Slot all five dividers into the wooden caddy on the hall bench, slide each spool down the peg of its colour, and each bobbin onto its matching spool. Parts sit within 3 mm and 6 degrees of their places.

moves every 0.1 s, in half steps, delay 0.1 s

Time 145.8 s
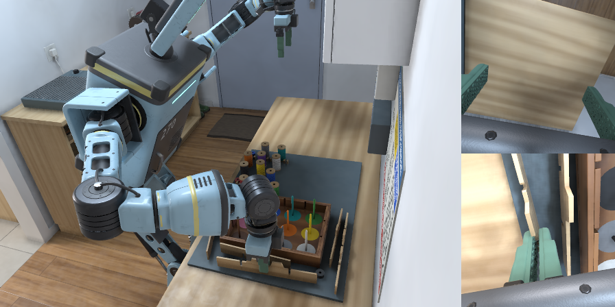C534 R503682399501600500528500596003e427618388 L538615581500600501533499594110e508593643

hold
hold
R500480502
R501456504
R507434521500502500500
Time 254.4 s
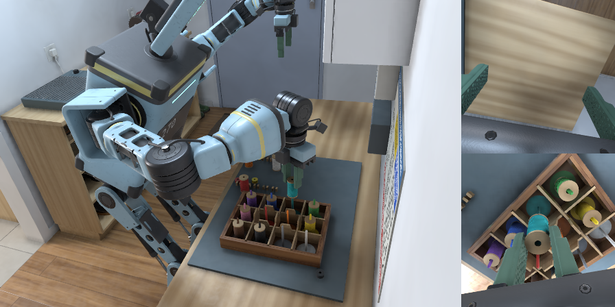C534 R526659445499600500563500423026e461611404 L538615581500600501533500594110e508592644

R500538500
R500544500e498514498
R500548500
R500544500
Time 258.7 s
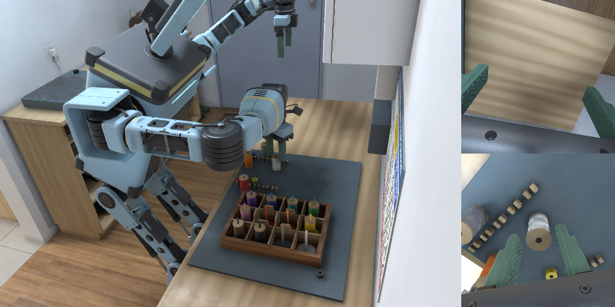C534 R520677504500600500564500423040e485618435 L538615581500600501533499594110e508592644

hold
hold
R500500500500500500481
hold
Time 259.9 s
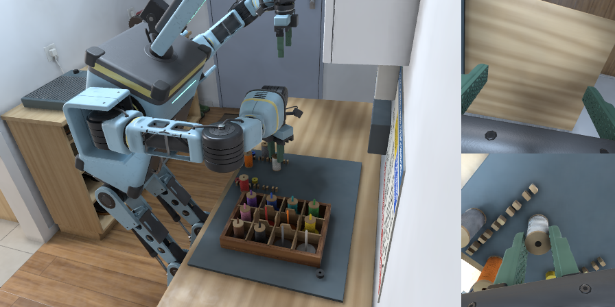C534 R520677504500600500564500423026e485618435 L538615581500600501533500594110e508592644

R503438470
R503434442
R507442418
R509458404
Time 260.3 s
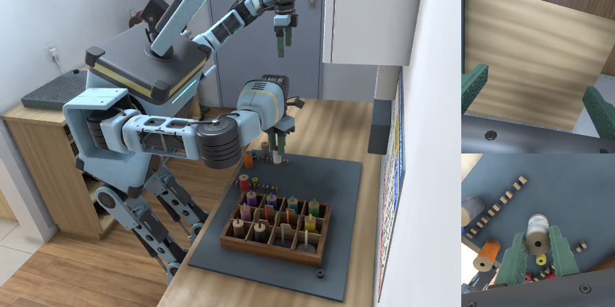C534 R521664495500600500564500423026e480611427 L538615581500600501533500594110e508592644

R508470398
R508476396
R508482394
R510486394e453492450
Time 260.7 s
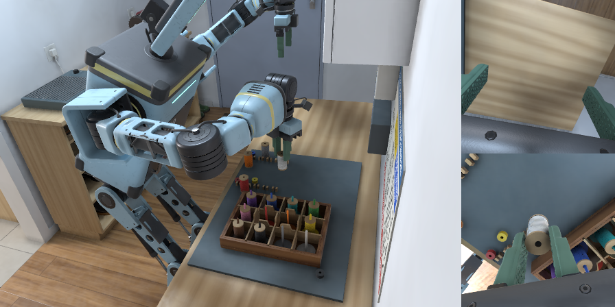C534 R523658473500600500564500423026e471610414 L538615581500600501533500594110e508592644

R510490394
R508492394
R509496392
R511496392
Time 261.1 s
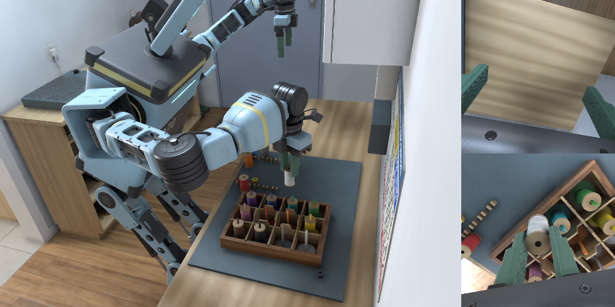C534 R526656450500600500564500423026e461609405 L538615581500600501533500594110e508592644

R508498394
R508500394
R510502398
R508504408
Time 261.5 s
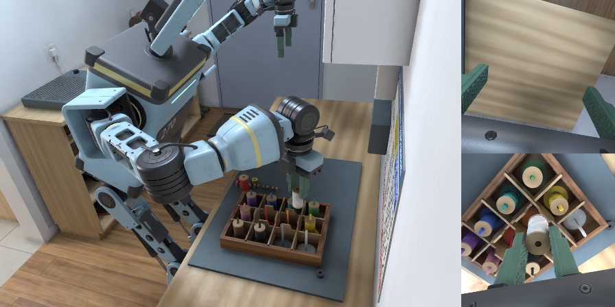C534 R528655426500600500564500423026e455610400 L538615581500600501533500594110e508592644

R505504430
R503506456
R503504480
R501502494
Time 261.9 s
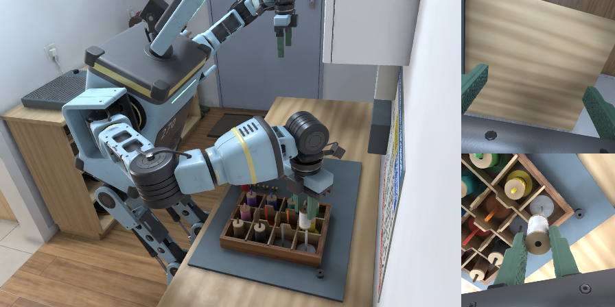C534 R529657413500600500564500423026e454611399 L538615581500600501533499594110e508592644

hold
hold
R502504500
R502510500
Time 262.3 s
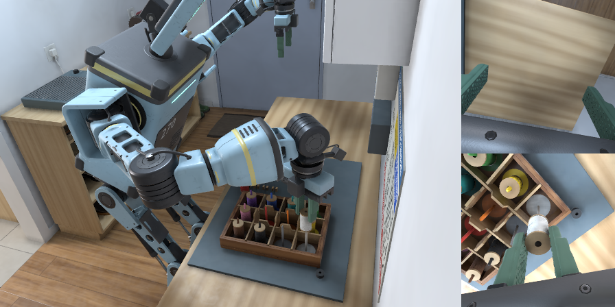C534 R529657413500600500564500423026e454611399 L538615581500600501533499594110e508592644

R502514500
R500518500
R500526500
R500536500e498508498
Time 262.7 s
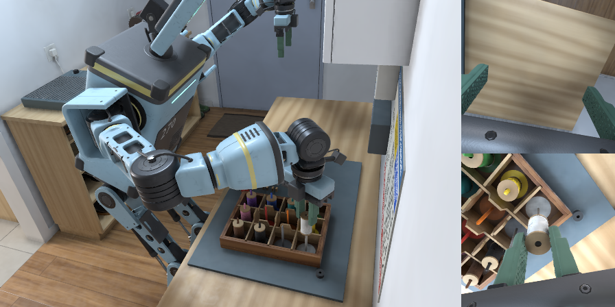C534 R530661413500600500564500423026e454613399 L538615581500600501533500594110e508592644

R500544500
R500546500
R500544500
R500538500
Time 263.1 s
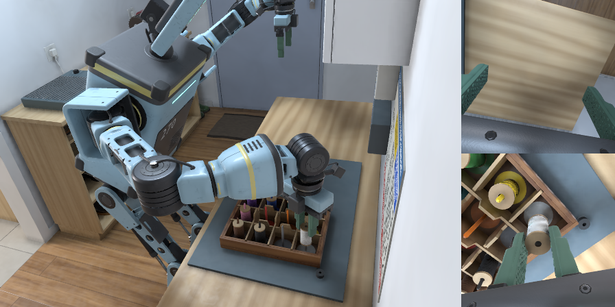C534 R530671413500600500564500423026e454616399 L538615581500600501533500594110e508592644

R500528500
R500520500
R500512500
R500506500
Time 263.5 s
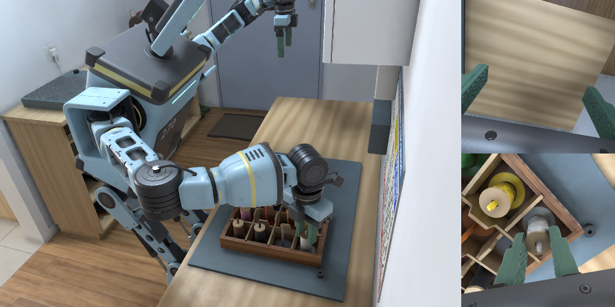C534 R530676413500600500564500423026e453619399 L538615581500600501533499594110e508592644

R500502500
hold
hold
R500500500500500500514
R500500500500500500510
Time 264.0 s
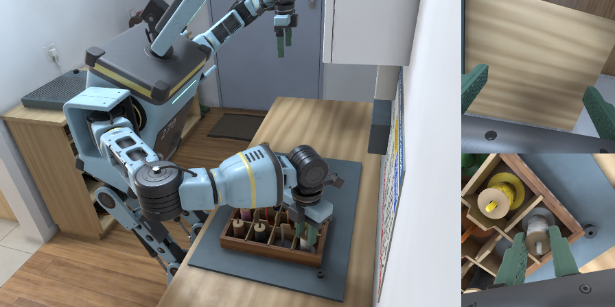C534 R530676413500600500564500423031e453619399 L538615581500600501533499594110e508592644

hold
hold
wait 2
R500480500
R500460502500500500504
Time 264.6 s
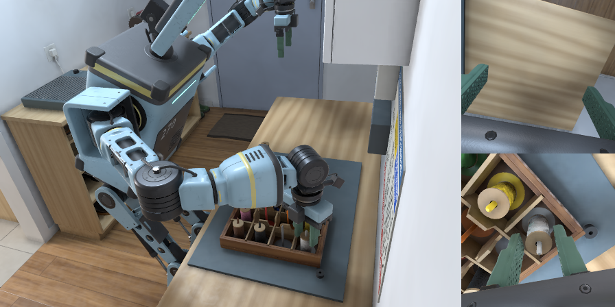C534 R529676413500600500564500423036e453618399 L538615581500600501533499594110e508592644

R494452511
R486456526
R472466552500496500500
R459480579500494500500
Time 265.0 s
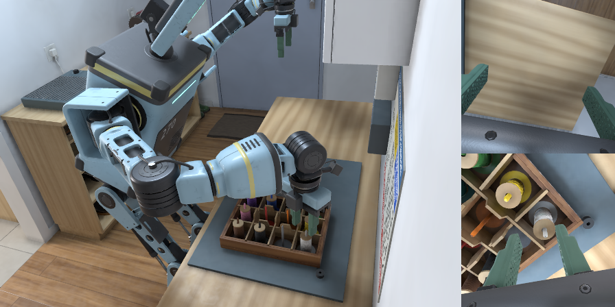C534 R527666417500600500564500423040e452614398 L538615581500600501533500594110e508592644

R451490592500494502500
R449494593500494502500
R449500595502494500500e498490500
R448502597502494500500e507492505
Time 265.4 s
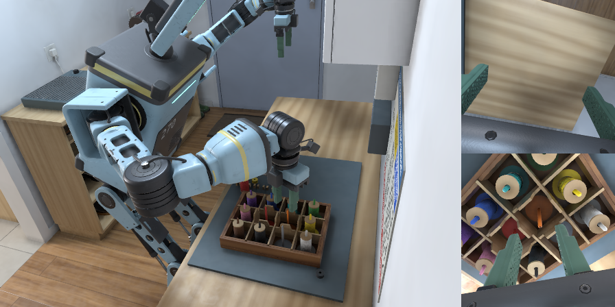C534 R517664436500600499568499426040e450613397 L538615581500600501533500594110e508592644

R448506597502494500500
R450510598502494500500
R451510596500494502500
R449512593500494502500
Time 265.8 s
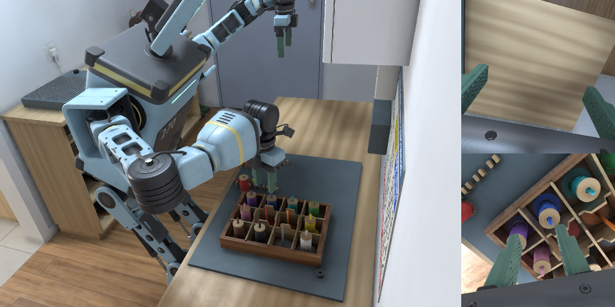C534 R505665457500600500571500429040e455614400 L538615581500600501533499594110e508592644

R452516590502496500500
R457518580502496500500e538502528
R469520558
R480520535500498500500
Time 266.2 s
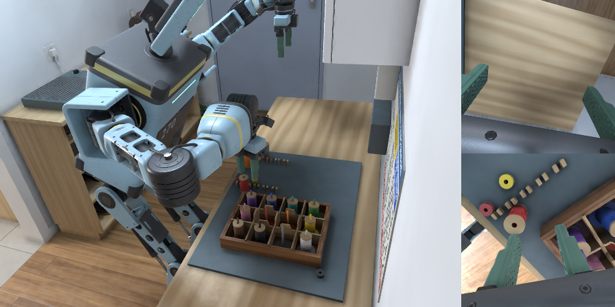C534 R495668475500600500573500432040e463614406 L538615581500600501533499594110e508592644

R491512517
hold
hold
R500510500
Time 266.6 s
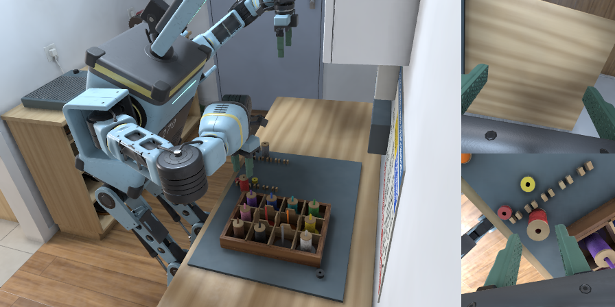C534 R493670478500600500574500432040e464615407 L538615581500600501533499594110e508592644

R500520500
R500528500
R500530500
R500524500
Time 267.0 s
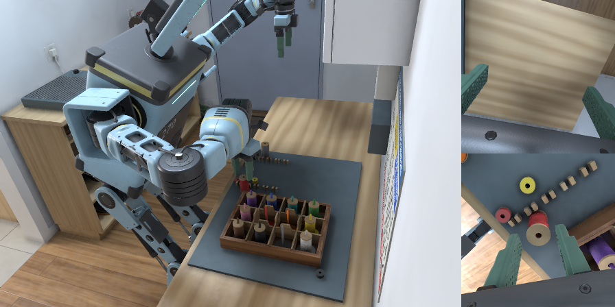C534 R493675478500600500574500432040e464619407 L538615581500600501533499594110e508592644

R500514500
hold
hold
R500500500500500500481
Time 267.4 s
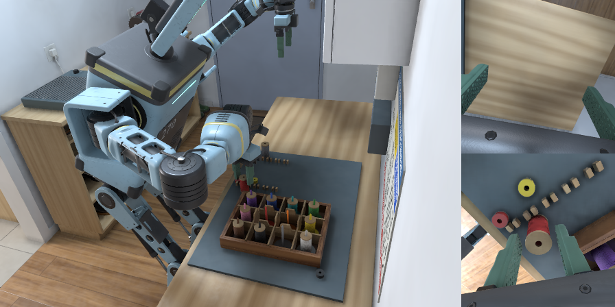C534 R493678478500600500574500432040e464620407 L538615581500600501533499594110e508592644

hold
hold
hold
hold
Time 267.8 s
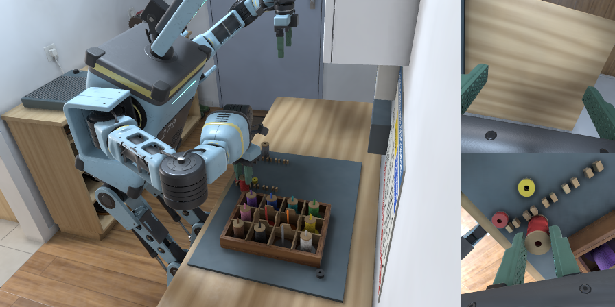C534 R493678478500600500574500432027e464620407 L538615581500600501533500594110e508592644

hold
R500482500500500500490
R500458500
R501434496
R504420486500496500500
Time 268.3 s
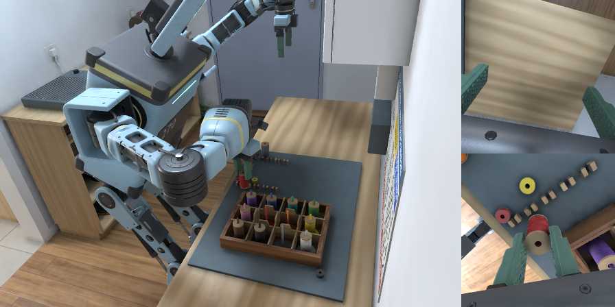C534 R493669478500600500574500432027e464615407 L538615581500600501533500594110e508592644

R512426461500488500500e473456482
R520442434500482502500
R525462415500476502500
R527478407500474500500
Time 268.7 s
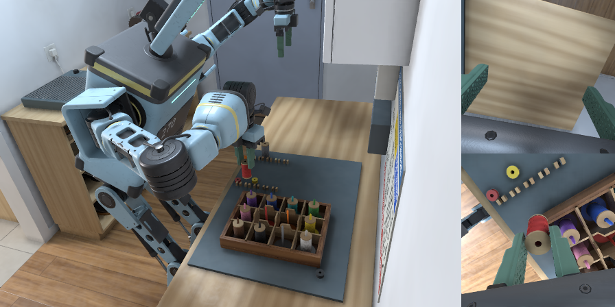C534 R497657466500600500582500442027e456609401 L538615581500600501533500594110e508592644

R529486405500474500500
R531494408500472500500
R528500411498474500500
R525504419498478500500
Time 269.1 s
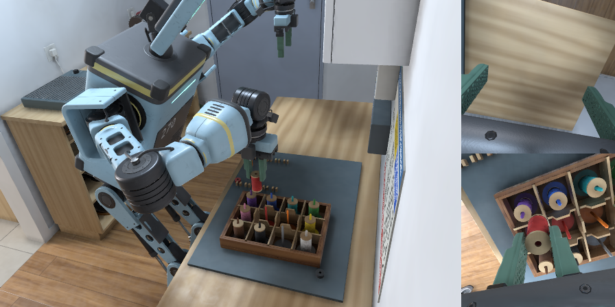C534 R504655446500600500592500460027e446611395 L538615581500600501533500594110e508592644

R517508440498482500500
R512508461498488500500
R507506483
R503502496
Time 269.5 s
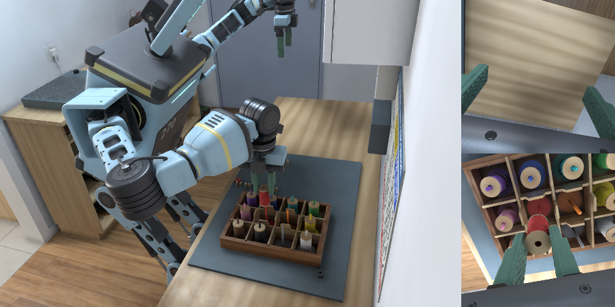C534 R507656436500600500595500468027e444612394 L538615581500600501533500594110e508592644

hold
hold
R500504500
R500510502
R500516502
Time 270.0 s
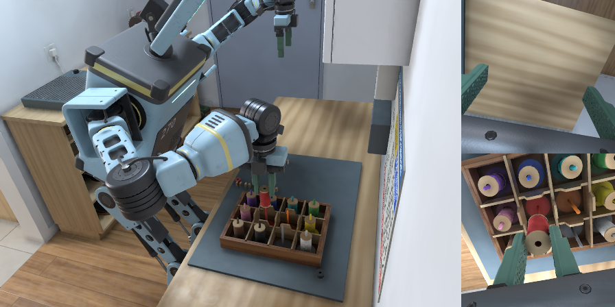C534 R507657436500600500595500468027e444613394 L538615581500600501533500594110e508592644

R500518500
R500526500
R500536500
R500544500e496512497
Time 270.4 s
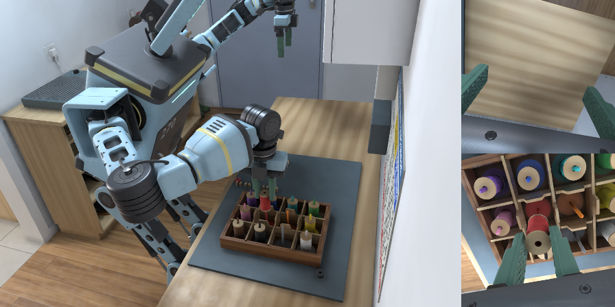C534 R507662437500600500595500468027e443615393 L538615581500600501533500594110e508592644

R500548500
R500544500
R500538500
R500530500
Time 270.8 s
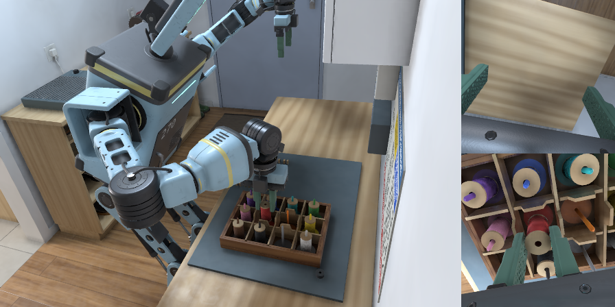C534 R507672437500600500595500468027e443619393 L538615581500600501533500594110e508592644

R500520500
R500512500
R500506500
hold
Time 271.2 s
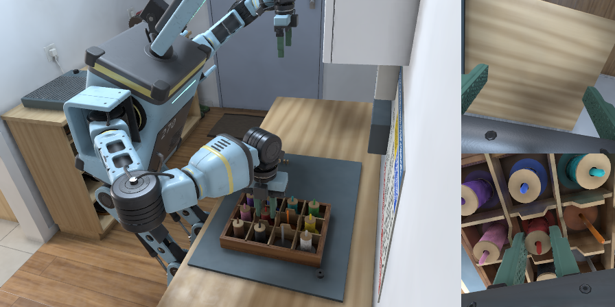C534 R507676437500600500595500468027e443620393 L538615581500600501533500594110e508592644

hold
R500500500500500500515
R500500500500500500505
hold
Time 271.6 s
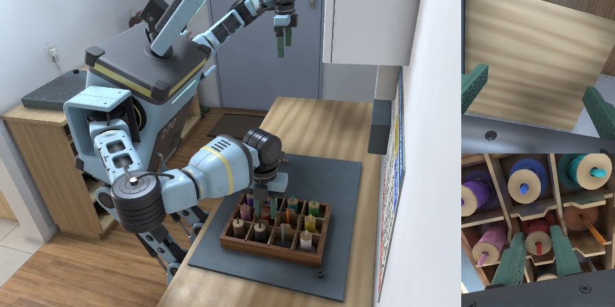C534 R507676437500600500595500468034e443620393 L538615581500600501533499594110e508592644

hold
hold
hold
R500480500
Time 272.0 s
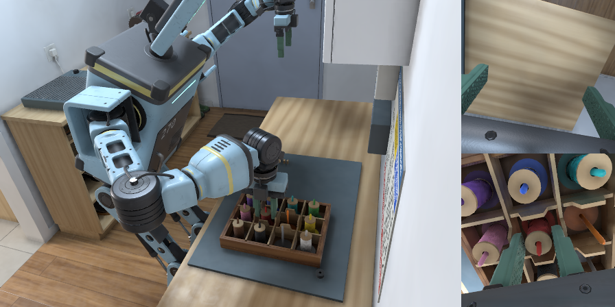C534 R507676437500600500595500468032e443620393 L538615581500600501533499594110e508592644

R500460502500500500508
R500454512
R502460529
R507472562
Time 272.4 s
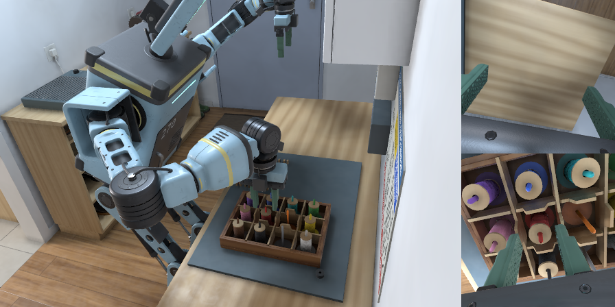C534 R507667439500600500595500468040e445617394 L538615581500600501533499594110e508592644

R508484590e554486529
R510492605e565486538
R509496609
R507500608
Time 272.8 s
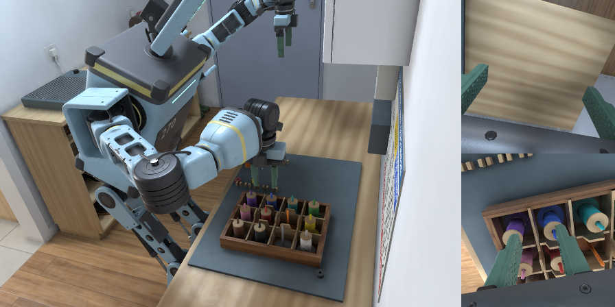C534 R509665461500600499595500468040e458614402 L538615581500600501533499594110e508592644

R508502606
R508504606
R510504607
R509504609
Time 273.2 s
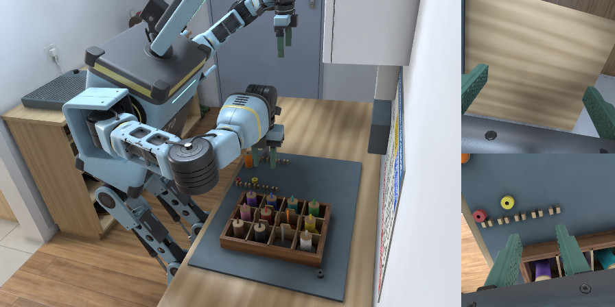C534 R510665487500600499595500468040e473615417 L538615581500600501533499594110e508592644

R508506606e555496577
R508510606e552496585
R508510604
R507512600
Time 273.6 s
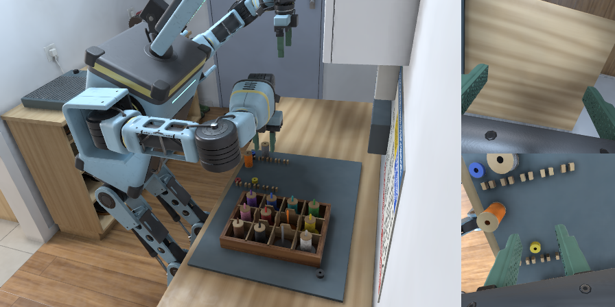C534 R512667507499600499595500468040e485615435 L538615581500600501533499594110e508592644

R506514592
R505516570
R503516543
R501510518
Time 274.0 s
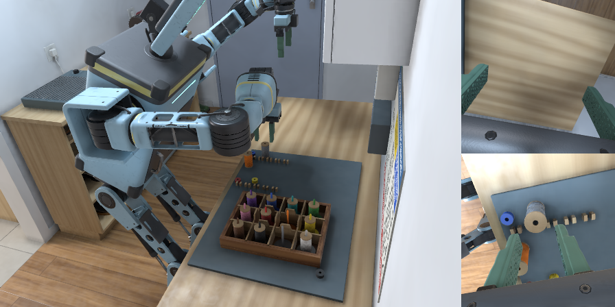C534 R513670523499600499595500468040e489616449 L538615582500600501533499594110e508592644

hold
hold
hold
R502508500
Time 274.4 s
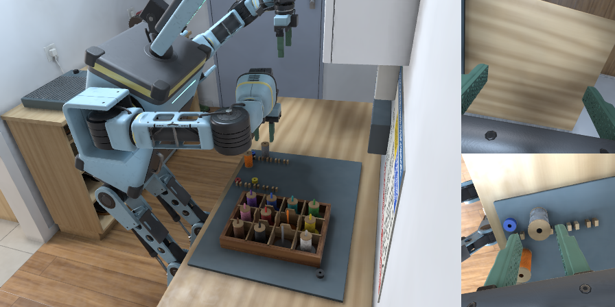C534 R513671523500600500595500468040e490617450 L538615581500600501533499594110e508592644

R502518500
R502526500
R500530500502500498500
R500524500
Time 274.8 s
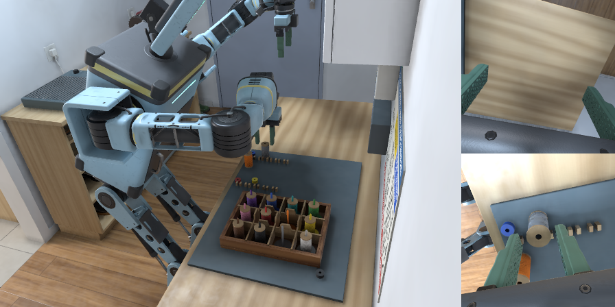C534 R513676523500600500595500468040e490619449 L538615581500600501533500594110e508592644

R500514498500500500500
hold
hold
R500500500500500500481
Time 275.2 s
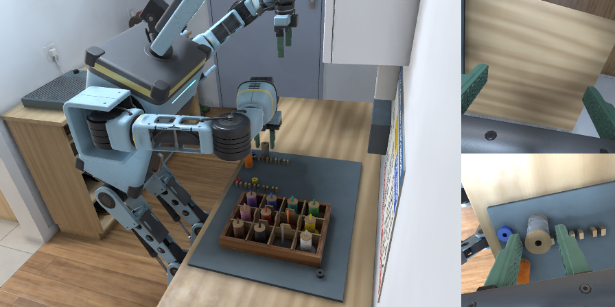C534 R513678523500600500595500468040e489620449 L538615581500600501533500594110e508592644

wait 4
R500500500500500500492
hold
hold
R500478500
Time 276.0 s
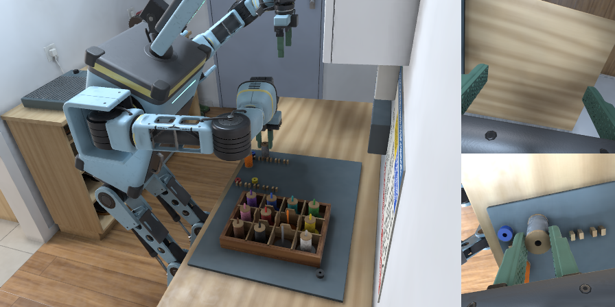C534 R513678523500600500595500468026e489620449 L538615581500600501533500594110e508592644

R499456494
R499442465
R500442433
R502450409
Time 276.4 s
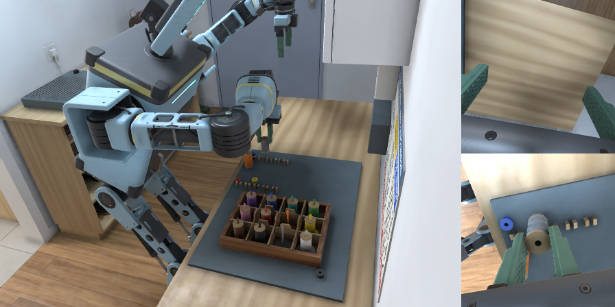C534 R513668518500600500595500468026e487615443 L538615582500600500533500594110e508592644

R502462399
R502472395
R502478395
R501482393
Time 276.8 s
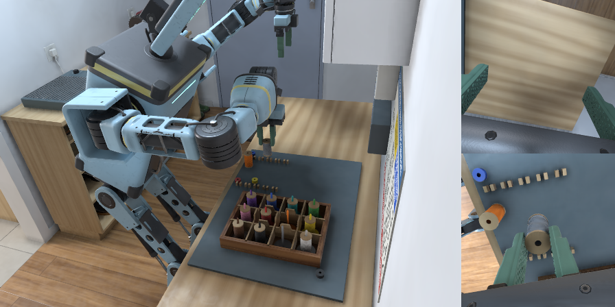C534 R514660496500600501595500468026e479612424 L538615581500600501533500594110e508592644

R501484391
R502488393e445494435
R502490393e441492438
R501490393
